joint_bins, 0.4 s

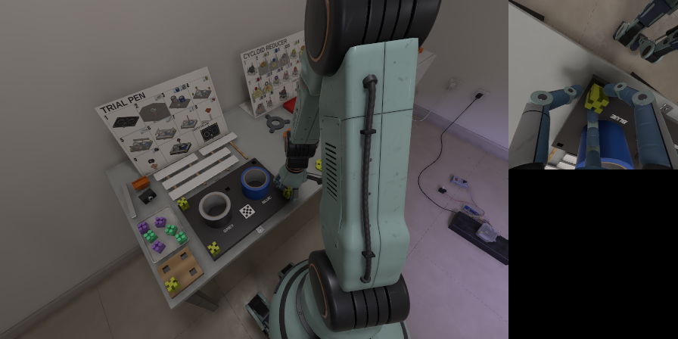R joints 32 21 137 9 13 -130, 259 -189 52, 1 -5 -100, 1 100 -5, 37, tips 0 -26 146, 24 13 146, -23 13 146. Torso joints 270. Base. Camera 31 163 710, 46 -38 -80, -63 -78 0

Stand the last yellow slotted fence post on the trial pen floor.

119 96 132 113 157 153 75 128 127 128 129 129 128 127 129 128 128 128 128 128
